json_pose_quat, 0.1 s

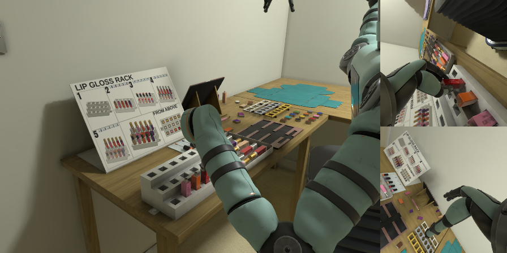R 377 -415 484, 0 0 -100, 100 0 0, 81, tips 13 -10 103, 18 89 104, 3 89 105. L 453 160 83, 39 -13 -91, 31 95 0, 13, tips 13 -27 104, 18 -52 105, 4 -52 105. Base. Camera 225 791 466, 37 -85 -37, -92 -40 0
{"right": {"position": [0.377, -0.415, 0.484], "rotation": [0.003, 0.707, 0.707, 0.000], "gripper": 0.081, "thumb": [0.013, -0.010, 0.103], "index": [0.018, 0.089, 0.104], "middle": [0.003, 0.089, 0.105]}, "left": {"position": [0.453, 0.160, 0.083], "rotation": [0.209, 0.156, 0.965, -0.032], "gripper": 0.013, "thumb": [0.013, -0.027, 0.104], "index": [0.018, -0.052, 0.105], "middle": [0.004, -0.052, 0.105]}, "base": [0.000, 0.000, 0.000]}

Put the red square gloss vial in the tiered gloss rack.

{"left": {"position": [0.452, 0.160, 0.074], "rotation": [0.210, 0.156, 0.965, -0.032], "gripper": 0.001, "thumb": [0.014, -0.043, 0.098], "index": [0.018, -0.042, 0.101], "middle": [0.004, -0.046, 0.103]}}
